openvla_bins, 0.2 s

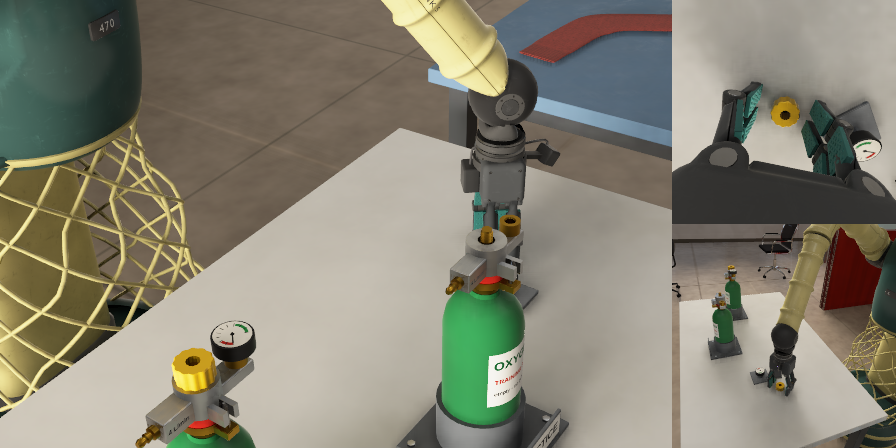R 221 26 1378, 5 83 56, 4 55 -83, 64. Camera 820, -5 -83 -56

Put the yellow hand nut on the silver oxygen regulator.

128 128 129 128 128 128 54
